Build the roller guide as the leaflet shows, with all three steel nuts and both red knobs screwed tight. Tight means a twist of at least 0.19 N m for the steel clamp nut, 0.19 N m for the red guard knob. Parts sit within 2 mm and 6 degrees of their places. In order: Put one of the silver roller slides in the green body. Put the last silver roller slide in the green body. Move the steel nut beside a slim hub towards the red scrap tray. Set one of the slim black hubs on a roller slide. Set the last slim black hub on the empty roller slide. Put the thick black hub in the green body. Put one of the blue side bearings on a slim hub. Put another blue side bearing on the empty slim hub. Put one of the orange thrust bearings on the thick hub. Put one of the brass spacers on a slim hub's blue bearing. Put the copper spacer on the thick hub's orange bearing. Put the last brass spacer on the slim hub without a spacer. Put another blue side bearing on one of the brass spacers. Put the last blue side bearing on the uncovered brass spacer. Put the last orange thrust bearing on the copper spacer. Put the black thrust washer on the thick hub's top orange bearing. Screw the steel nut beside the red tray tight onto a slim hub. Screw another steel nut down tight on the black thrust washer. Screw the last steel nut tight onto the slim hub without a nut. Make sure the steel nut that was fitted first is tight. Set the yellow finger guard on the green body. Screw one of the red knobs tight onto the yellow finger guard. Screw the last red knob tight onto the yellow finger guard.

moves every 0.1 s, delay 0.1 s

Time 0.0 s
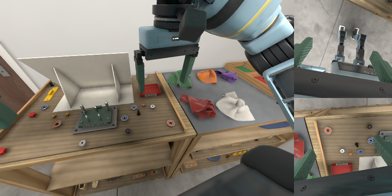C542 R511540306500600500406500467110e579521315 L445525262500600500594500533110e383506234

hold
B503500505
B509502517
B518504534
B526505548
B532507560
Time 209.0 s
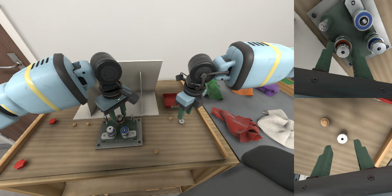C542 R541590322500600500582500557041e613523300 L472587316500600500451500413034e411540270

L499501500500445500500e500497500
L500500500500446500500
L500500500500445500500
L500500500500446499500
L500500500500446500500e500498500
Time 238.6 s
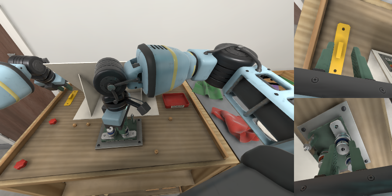C542 R479586303500600500484500401023e555531318 L388589368493587549599500513034e400545264

R500500500500545500500
R501500500500555500500
R501500499500558500500
R500500499500557500500e499491498
R500500499499557500500
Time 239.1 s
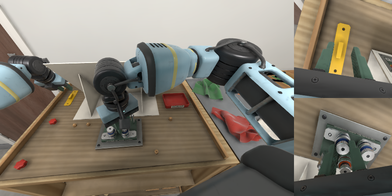C542 R479586303500600501409500458023e555527317 L388589368493587549599500513034e400545264

R500500499499557500500
R499500499500557500500e500491498
R499500499500558500500
R499500499500557500500
R499500499500558500500e500489497
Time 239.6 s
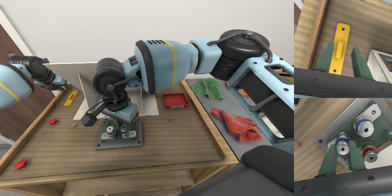C542 R479586303500600500421500561023e554523316 L388589368493587549599500513034e400545264

R499500499500557500500
R499500499500557501500
R499500499500557501500e500488496
R499500500500558500500
R499500500500558500500
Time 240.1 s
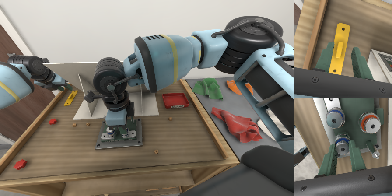C542 R479586303500600500517500599023e554517314 L388589368493587549599500513034e400545264

R499501500500557501500
R499501500500557500500e498487495
R499501500500558500500
R499501501500558500500
R499501501500558500500e496485492
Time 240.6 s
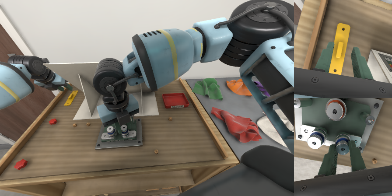C542 R479586303500600500595500531023e553511312 L388589368493587549599500513034e400545264

R499501501500558500500
R499501501500557500500
R499501501500558500500
R500501501500557500500
R500501501500553500500e493483489
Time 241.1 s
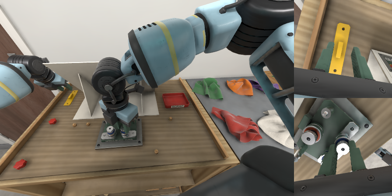C542 R479586302499600500572500430023e551502307 L388588368493587549599500513034e400545264

R500501501500533500500
R500501501500512500500
hold
hold
R500501501500499500514
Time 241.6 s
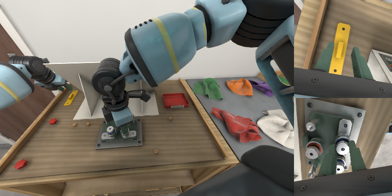C542 R479586303499600500547500412023e549499305 L388589368493587549599500513034e400545264

R500501501500499500511
hold
hold
R500499500501496500500
R500499499501476500500
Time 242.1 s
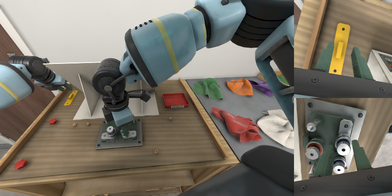C542 R479586303499600500550501413034e549499305 L388589368493587549599500513034e400545264

R500500499500454500500
R500501500500444499500
R500500501500443500500
R500500500500442500500
R500500500500442500500e504513507
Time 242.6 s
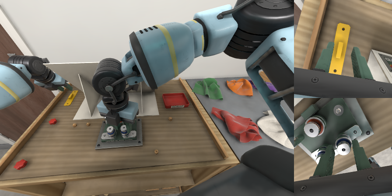C542 R479586303499600500600500494034e552508310 L388589368493587549599500513034e400545264

R500500499500442500500
R500500499500443500500
R500500500500443500500
R500500501500443500500e501510504
R500500500500442500500
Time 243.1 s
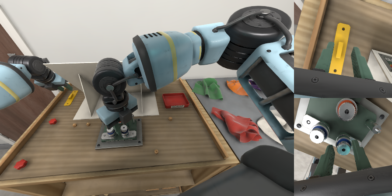C542 R479586303500600499552500585034e554515313 L388589368493587549599500513034e400545264

R500499500500442500500
R500500500500443500500
R500501500500443501500e501509503
R500501500500443500500
R500500500500442500500
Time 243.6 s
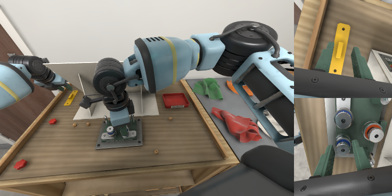C542 R479586303500600500449500586034e554521315 L388589368493587549599500513034e400545264

R500500500500442500500
R500500500500443500500e500508502
R500500500500442500500
R500500500500443500500
R500500500500443500500e499506501
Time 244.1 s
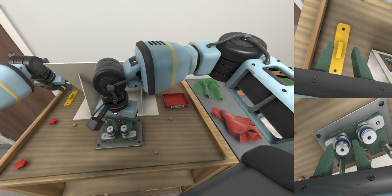C542 R479586303500600500400500495034e555527317 L388589368493587549599500513034e400545264

R500500501500442500500
R500500500500442500500
R500499500500443500500e499505501
R500500500500442500500
R500500500500446500500
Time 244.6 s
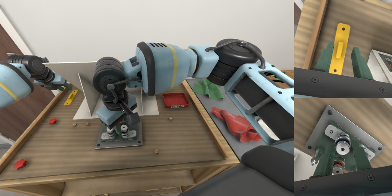C542 R479585303500600500459500409034e555530317 L388588368493587550599500513034e400545264

R501502500500466500500
R500500500
hold
hold
hold
R500500500500500500466
